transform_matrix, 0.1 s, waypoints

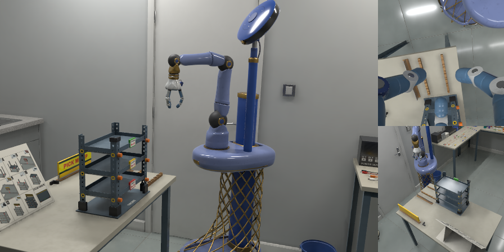R 356 -37 398, 1 -3 -100, -1 100 -3, 43, tips 0 -30 146, 25 15 147, -25 15 147. Base. Camera 1438 1948 738, -51 -84 -20, -86 51 3
matrix: -1.000 -0.014 0.012 0.356 -0.015 1.000 -0.027 -0.037 -0.012 -0.027 -1.000 0.398; gripper: 0.043; thumb: 0.000 -0.030 0.146; index: 0.025 0.015 0.147; middle: -0.025 0.015 0.147
base: 0.000 0.000 0.000

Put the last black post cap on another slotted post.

matrix: -1.000 -0.006 0.015 0.356 -0.007 1.000 -0.028 -0.038 -0.015 -0.029 -0.999 0.397; gripper: 0.044; thumb: 0.000 -0.029 0.146; index: 0.025 0.014 0.147; middle: -0.026 0.015 0.147
base: 0.023 -0.105 0.228
